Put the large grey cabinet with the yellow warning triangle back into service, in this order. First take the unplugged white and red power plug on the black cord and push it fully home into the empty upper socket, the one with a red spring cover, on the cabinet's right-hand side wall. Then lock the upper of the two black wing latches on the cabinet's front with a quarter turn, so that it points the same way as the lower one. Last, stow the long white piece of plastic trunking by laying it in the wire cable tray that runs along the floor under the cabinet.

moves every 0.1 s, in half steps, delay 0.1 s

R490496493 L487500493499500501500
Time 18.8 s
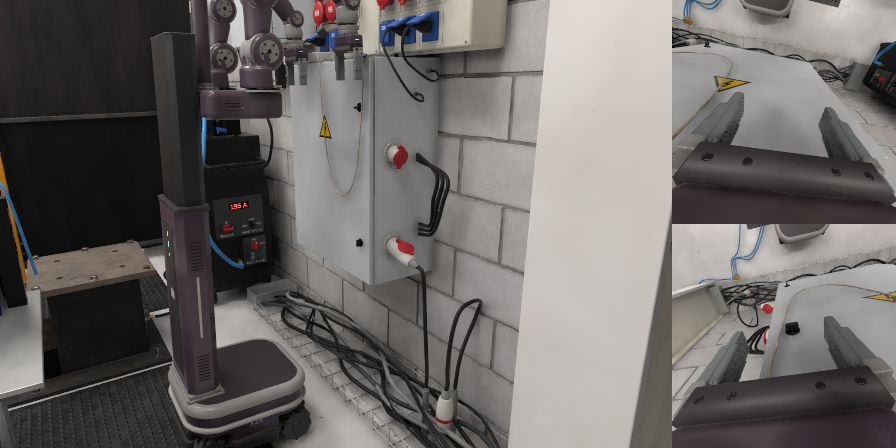C516 R507502658501600501448500586094e446405622 L459506739502600501449500586094e400404704

R487490493 L486496491 E490504
E466514
E432528
E399542
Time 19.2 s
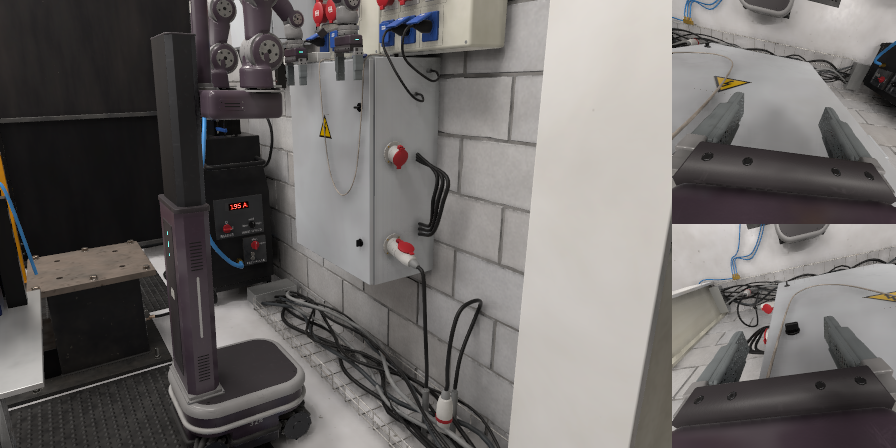C516 R507502658501600500448500586094e446405621 L459505739502600500449500586094e400404704

E377551
L488500492 E372553
E385548
E414536
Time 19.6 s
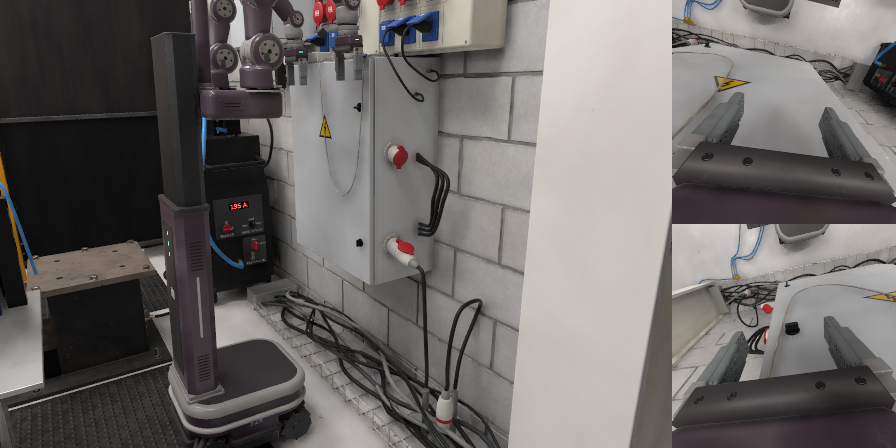C516 R507502658501600500448500586094e446405621 L459505739502600500449500586094e400404704

hold
hold
hold
hold
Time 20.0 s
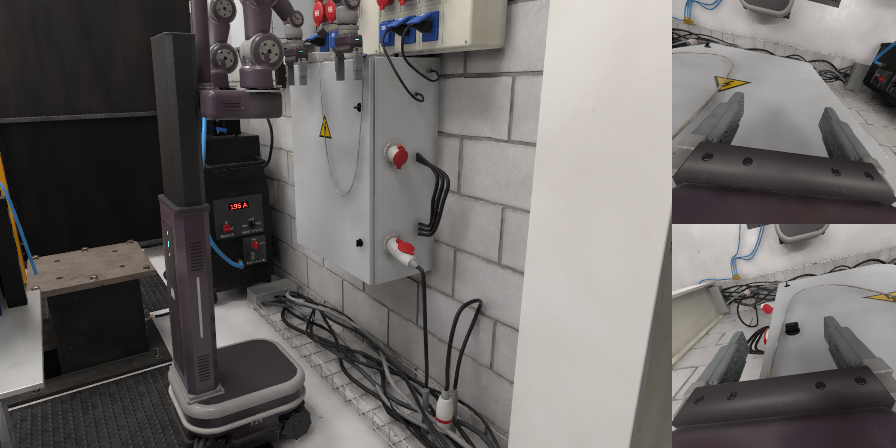C516 R507502658501600500448500586094e446405621 L459505739502600500449500586094e400404704

hold
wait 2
R502508458504510490491 L482502492
R513520420508522478500 L476502490
R519526398512528472500 L472500488
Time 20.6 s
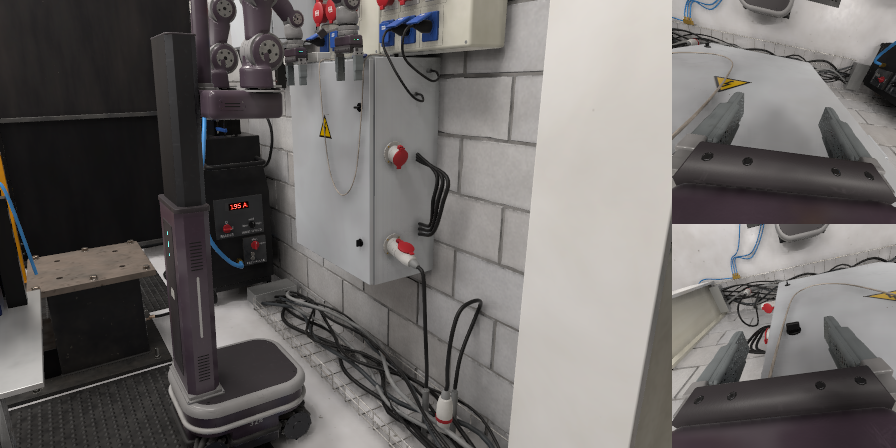C516 R508503653505600502452501588085e443404618 L458505739502600500449500586094e399404703

R519528398510528472500 L472500488
R523532400508526472500 L472500490
R527536404506526470500 L474502492
R533542408502522468500 L476502492
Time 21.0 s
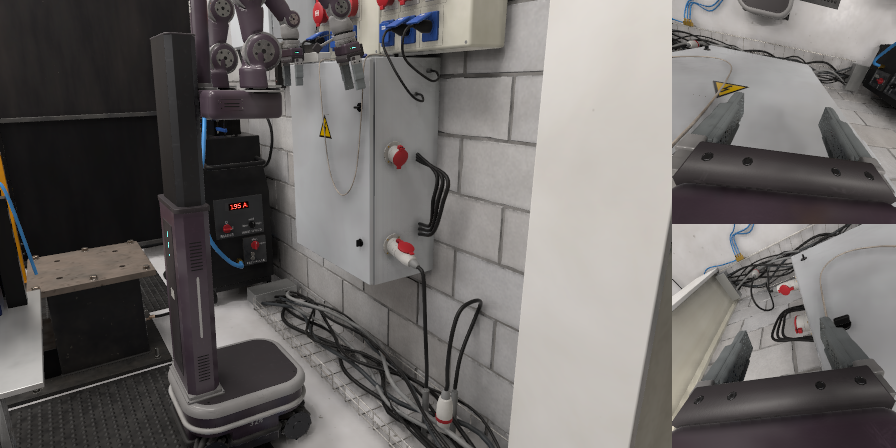C516 R513510634526596506470502596085e440405615 L454505738502600500449500586094e396404702

R537540402502522464500e590538503 L478502492e568516545
R523560414498512468500e594556503 L478502492e566514543
R523548428500508474500e592556501 L478502494500500500500e566516545
R531534434502502476500e590552499 L478502494e568518545
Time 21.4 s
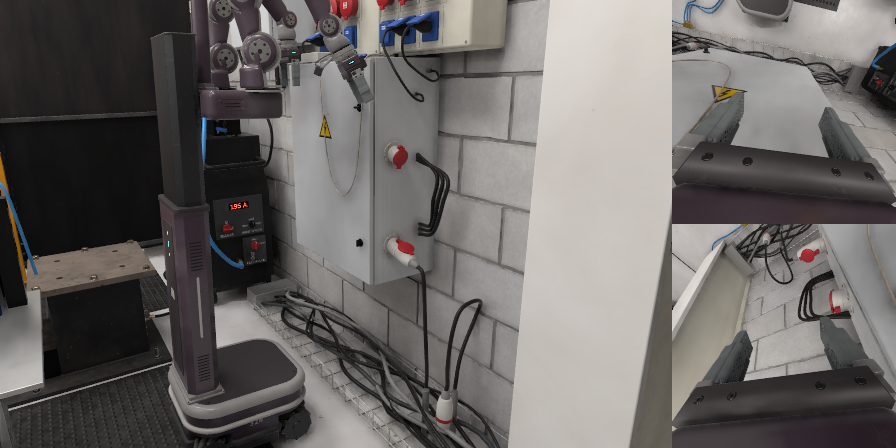C516 R519522623547589501487506599085e445412614 L451506737502600501448500586094e394403701

R539538438502504470500e616552499 L478500492e568516545
R541558436504514466500e650564500 L478500492e566516545
R545566436498514462500e658584500 L478500492e564514545
R547570443494512462500 L478502492e564514545
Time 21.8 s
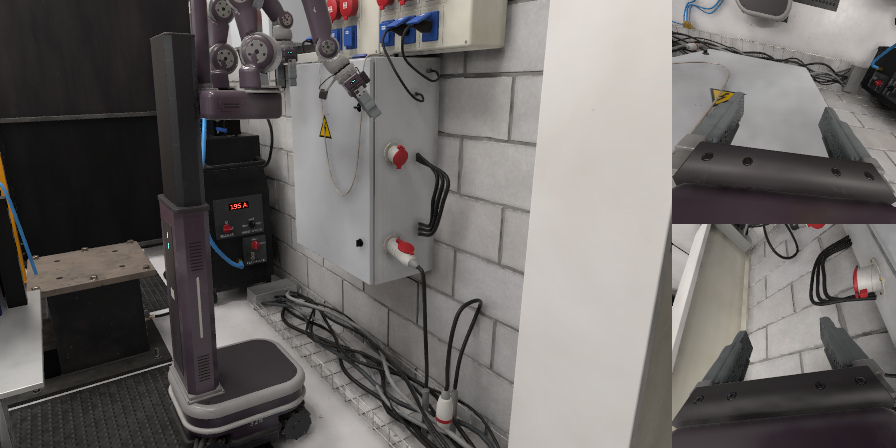C516 R528530613564577498498504600085e463422610 L448506737502600500449501586094e393403700

R545570444496514462500 L478500494e564514545
R541568444498518462500 L474500496e564514545
R541568444498516462500 L474500496e564512545
R543572444498514464500 L476500494e565512547
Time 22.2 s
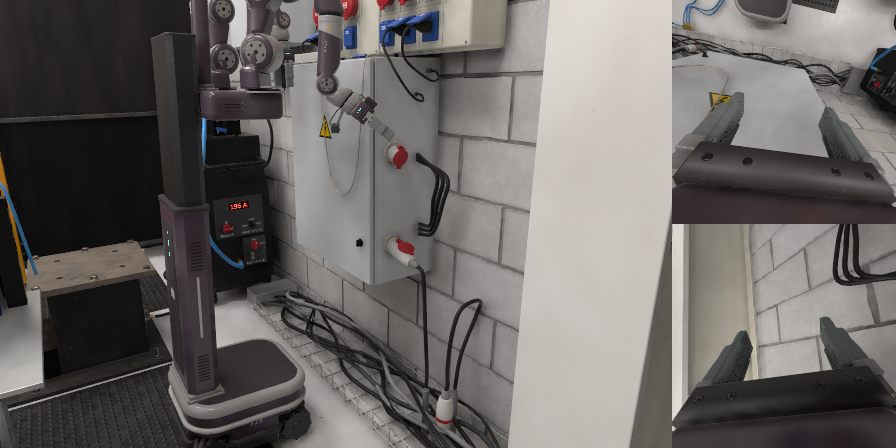C516 R539545605581558490509504600085e481445605 L445506736502600501449500586094e390403698

R547578449498506474500 L478500494e565510547
R553584455498496486500 L478502494
R554584463498484500500 L478500494500500500500
R550580471498474514500 L476500494
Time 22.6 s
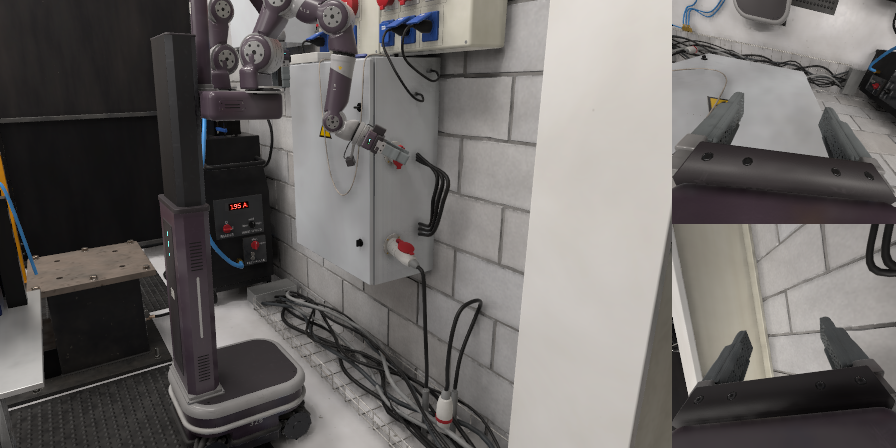C516 R550561596589545489511502599085e490467597 L442507735502600500448501586094e388403697

R544570478498470522500 L474500496
R536560484498468526500 L474500496
R534554486496468526500 L476500498
R534554486496468528500 L478498498
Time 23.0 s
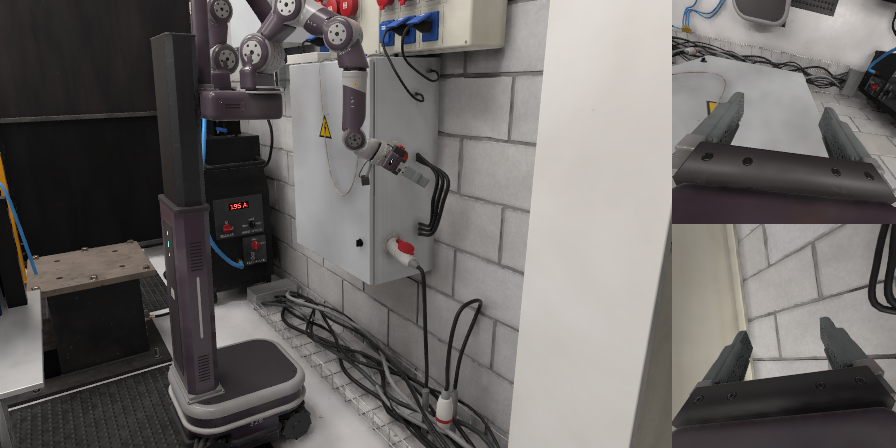C516 R560575594582557508489502599085e493474588 L438508734502600501448501586094e386402696

R532554486498470528500 L478498498
R526550486498472526500 L478498496
R512534488498480518500 L482498498
hold
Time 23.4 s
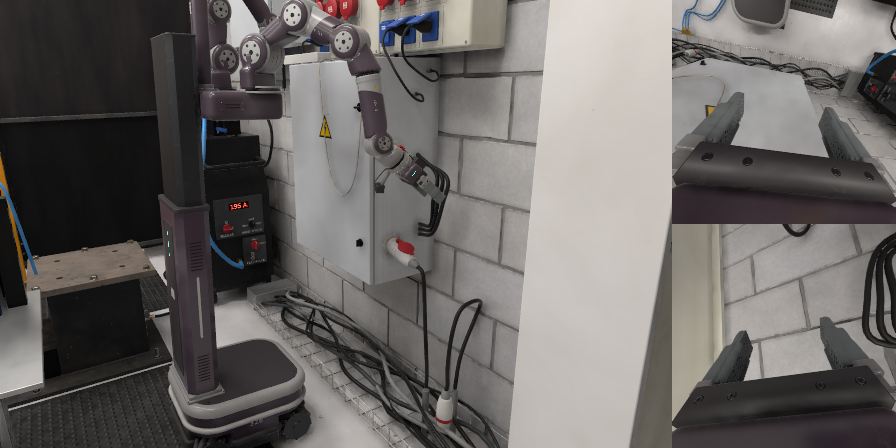C516 R568586591567571523468500595085e498479584 L435508733502600501448500586094e384402694

hold
hold
E500499
E500484
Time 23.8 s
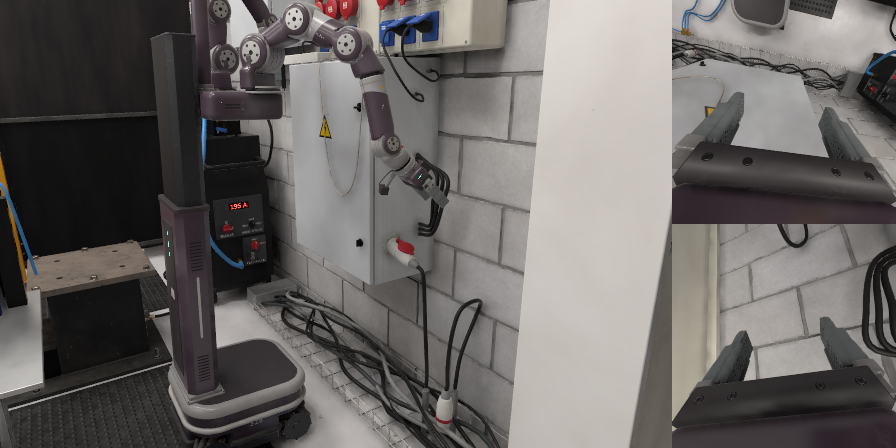C516 R568586591566572523467500594085e498479583 L435508734502600501448500586094e384402694

E500456
E500426
E500409
E500414
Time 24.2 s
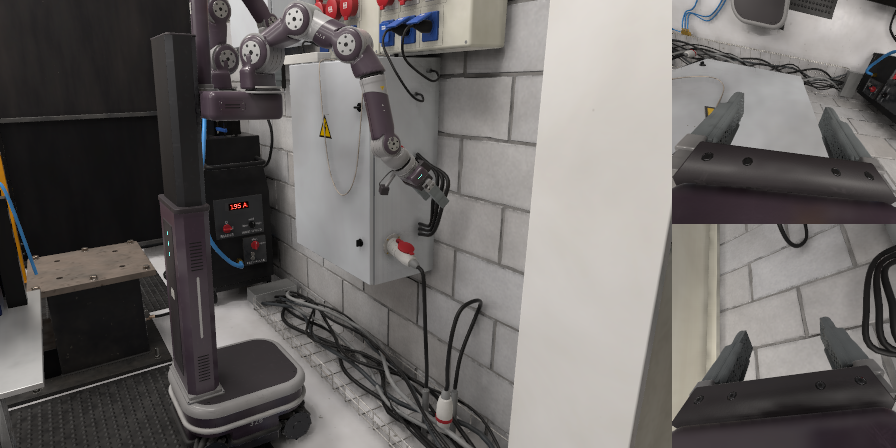C516 R568586591566572523467499594085e498479583 L435508733502600501449500586094e384402694

E500440
hold
hold
hold
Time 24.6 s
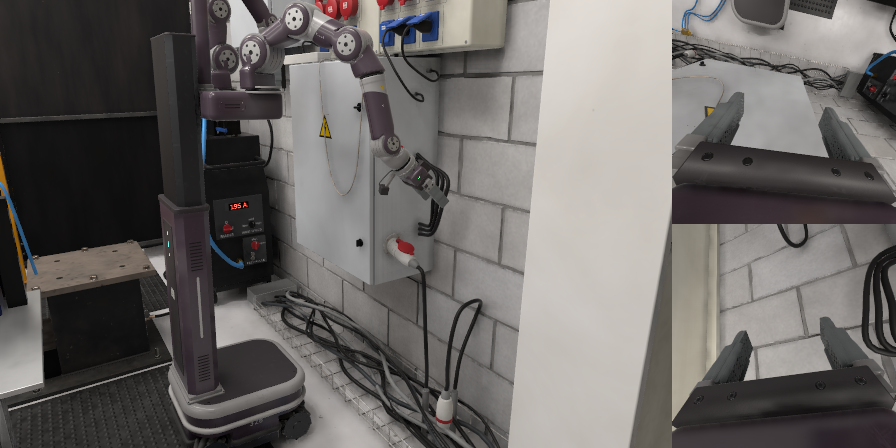C516 R568586591566572523467499594085e498479583 L435508734502600501448500586094e384402694

hold
hold
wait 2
R494504500 L494500502
R494508500e526532534 L494506502e571514561
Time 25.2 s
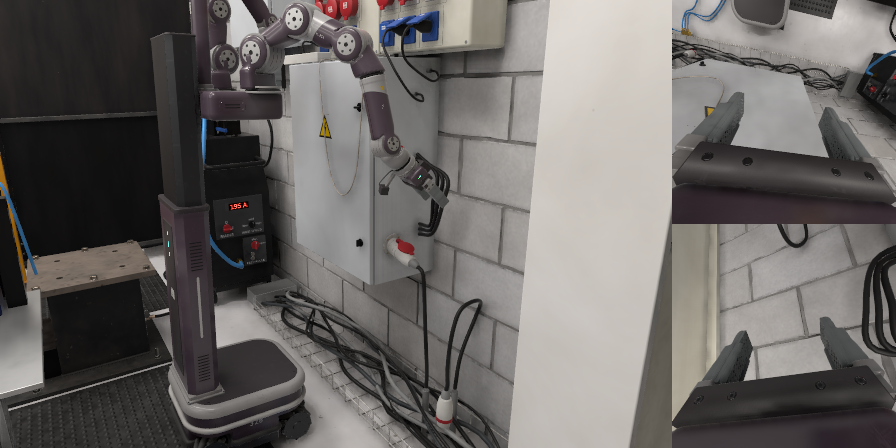C516 R568586591566572523467499594085e498479583 L435508734502600501448500586094e385402694

R494516500e526540534 L492512500e571522559
R492524498e526546534 L492518500e569530557
R494528498e526552534 L492524502e569536559
R492536500e526558534 L492532502e571544559
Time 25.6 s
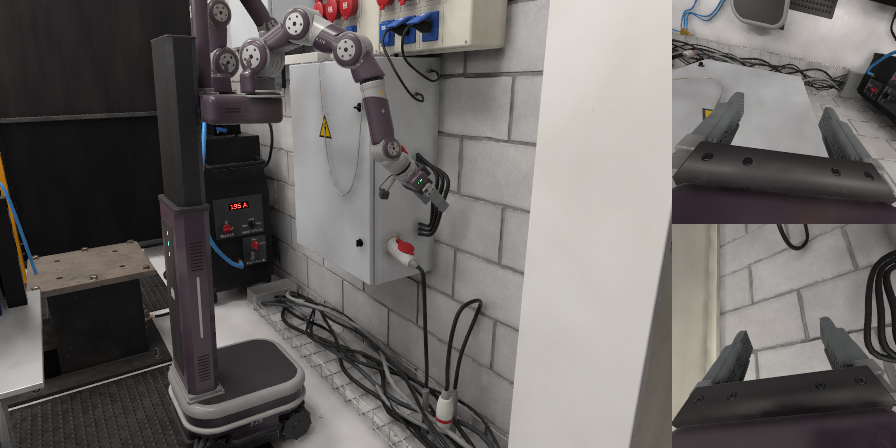C516 R568591591566572523467499594085e498484583 L435513734502600501449500586094e385407694

R494542500e526564534 L494538502e571548559
R494548500e526570534 L494544500e573550561
R494552500e524576532 L494550500e575550563
R492552500e524576532 L492550500e575550563
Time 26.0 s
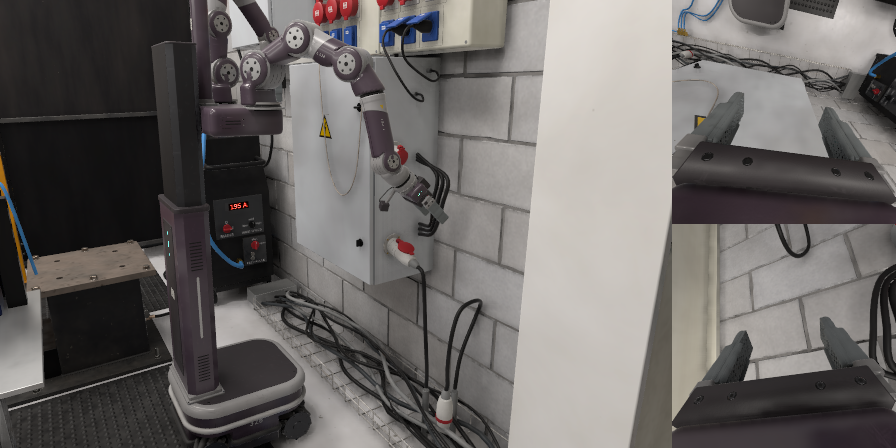C516 R568601591566572523467499594085e499494584 L435522733502600501449500586094e386416695

R492546500e524568532 L492544502e571550559
R494542498e524566532 L492542502e569550557
R494542498e524566532 L494540502e567550557
R494544500e524566532 L494540500e567550555
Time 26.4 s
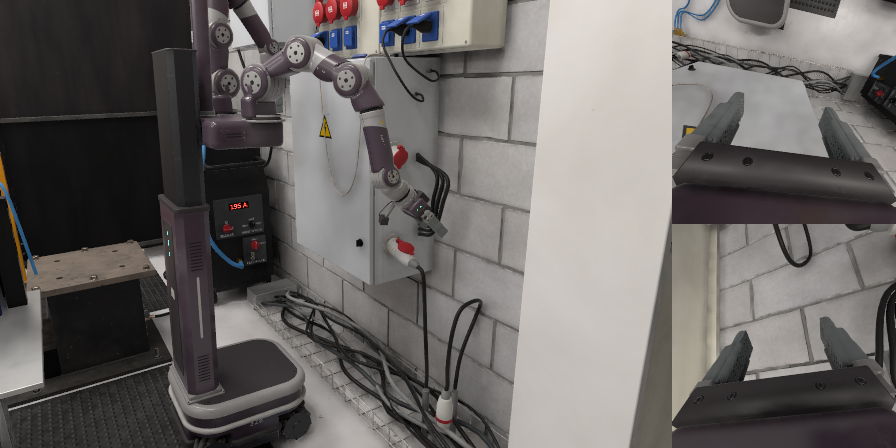C516 R568610591566572523467499594085e499503584 L435532734502600501448500586094e386425696

R494544500e524566532 L494540500e567550555
R494542500e524564532 L494538500e565550555
R494542500e524564530 L494540502e565550555
R494540500e524564530 L492540502e563550553
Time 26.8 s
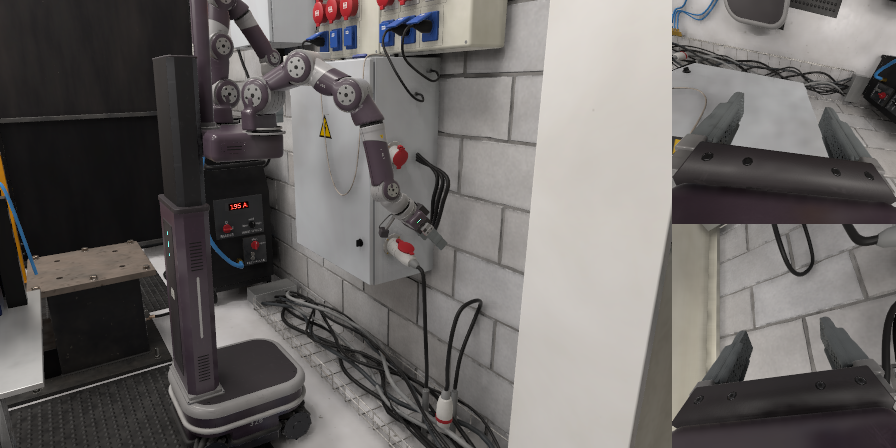C516 R568619591565572523467499594085e499512584 L435541734502600501449500586094e387434696

R494544500e522566530 L492542502e565552555
R494542500e522566530 L494540500e563550553
R494542500e522564530 L494540500e563550553
R494540500e522562530 L494538500e561550551
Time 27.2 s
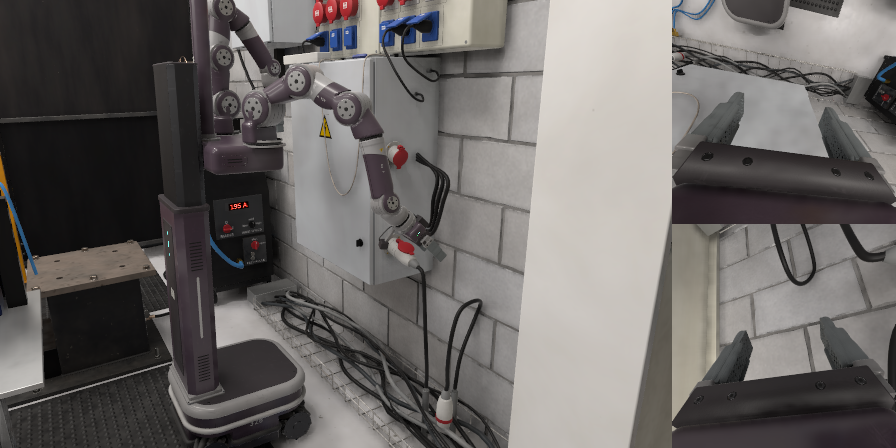C516 R568628591566572523467499594085e499521584 L435550734502600501449500586094e387443696

R494544500e522566530 L494542502e563552553
R494544500e522566528 L494542502e563552553
R494546500e522568528 L494544500e563552553
R494544500e520566528 L494542500e561550551
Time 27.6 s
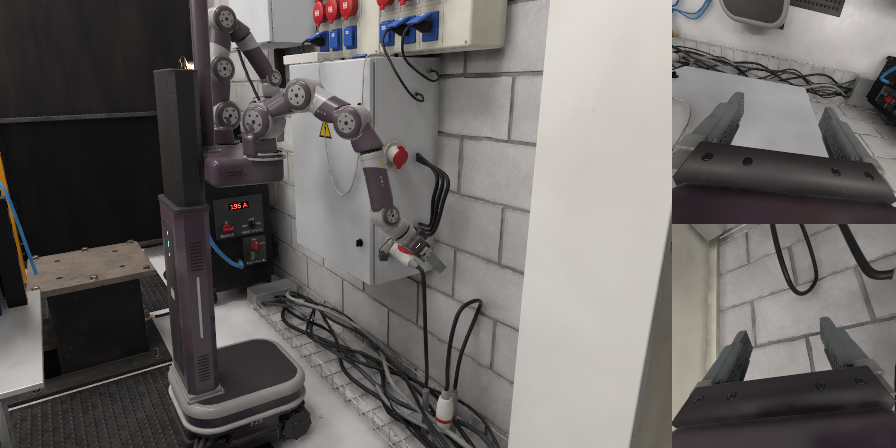C516 R568637591565572523467499594085e499531584 L435559734502600501448500586094e387452696

R494542498e520564528 L494540500e561550551
R494544500e520566528 L494542502e563550551
R494544500e522566528 L494542500e561550551
R496542500e520564528 L494540500e559550549
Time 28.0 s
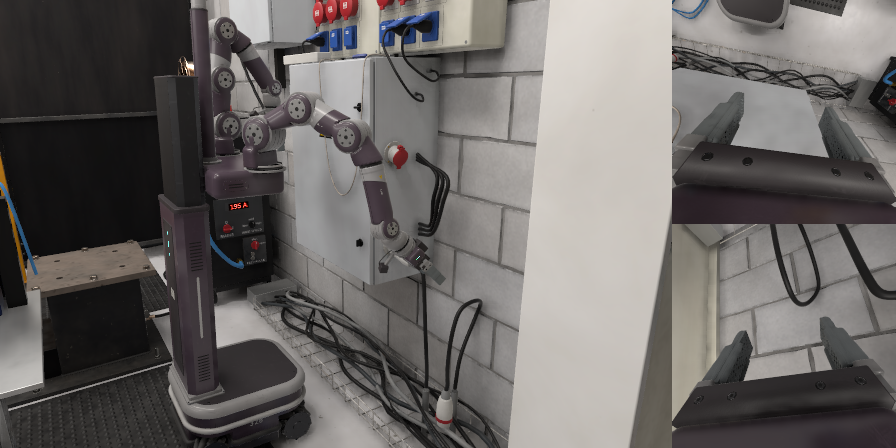C516 R568647591565572523467499594085e499540584 L435568734502600501448500586094e387461697

R496542500e520564526 L494542500e559550549
R494542500e520562526 L494542502e559550549
R494544500e520564526 L494542502e559550549
R494544500e520564526 L494542500e559550549
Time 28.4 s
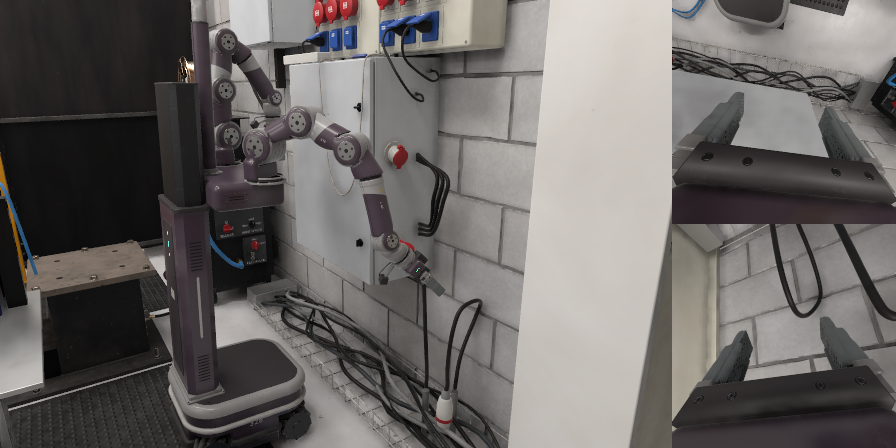C516 R568656591565572523467499594085e499549585 L435577734502600501448500586094e387470697

R494544500e520564526 L494542500e559550549
R494542500e518564526 L494542500e559550549
R496542500e518562526 L494540500e557550547
R496540500e518560526 L494540500e555550547
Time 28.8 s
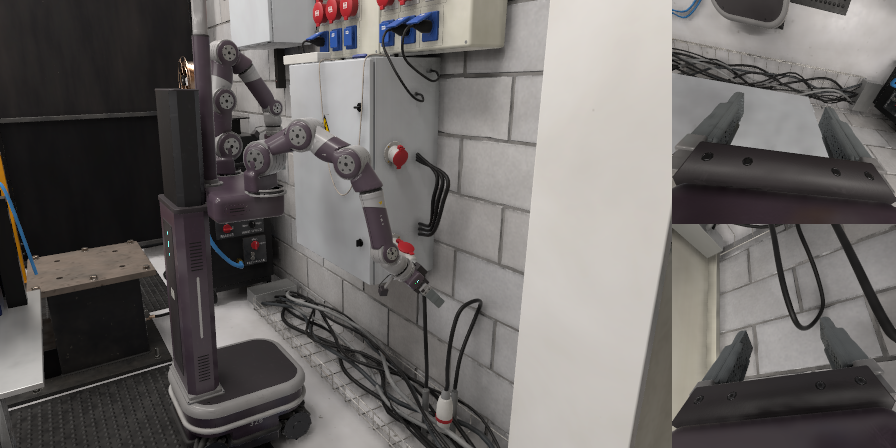C516 R568665591565572523467499594085e499558585 L435586734502600501448500586094e388479697

R494542500e518562526 L496540502e555550547
R494544500e518564524 L496542502e557550547
R496544500e518564524 L494544500e557550547
R496542502e518562524 L494542500e555550547
